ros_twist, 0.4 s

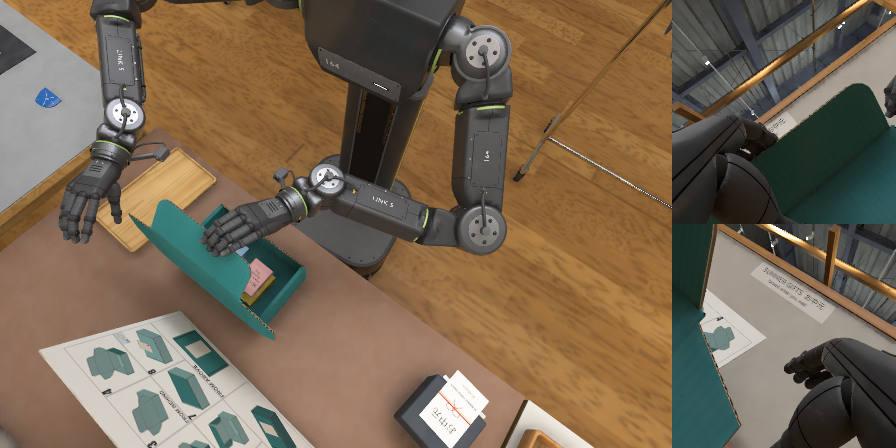R 651 -228 209, 68 25 -69, 65 24 72, 81, tips 13 -11 103, 18 89 104, 3 89 105, -10 91 102, -23 85 87. L 572 -14 243, 81 -33 -49, -45 19 -87, 63, tips 13 -3 104, 18 -82 104, 3 -76 105, -10 -76 102, -23 -82 89. Base. Camera 709 240 861, -39 -16 -91, -50 87 6

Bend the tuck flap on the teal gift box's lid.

right_twist: {linear: {x: 0.002, y: 0.000, z: -0.001}, angular: {x: 0.00, y: 0.00, z: 0.00}}
right_gripper: {position: 0.081}
right_thumb: {thumb_x: 0.000, thumb_y: 0.000, thumb_z: 0.000}
right_index: {index_x: 0.000, index_y: 0.000, index_z: 0.000}
right_middle: {middle_x: 0.000, middle_y: 0.000, middle_z: 0.000}
right_ring: {ring_x: 0.000, ring_y: 0.000, ring_z: 0.000}
right_little: {little_x: 0.000, little_y: 0.000, little_z: 0.000}
left_twist: {linear: {x: -0.044, y: 0.005, z: -0.082}, angular: {x: 0.00, y: 0.00, z: 0.00}}
left_gripper: {position: 0.045}
left_thumb: {thumb_x: 0.000, thumb_y: 0.000, thumb_z: 0.000}
left_index: {index_x: 0.000, index_y: 0.010, index_z: 0.001}
left_middle: {middle_x: 0.000, middle_y: 0.000, middle_z: 0.000}
left_ring: {ring_x: 0.000, ring_y: 0.000, ring_z: 0.000}
left_little: {little_x: 0.000, little_y: 0.010, little_z: 0.002}
cmd_vel: {linear: {x: 0.000, y: 0.000}, angular: {z: 0.000}}
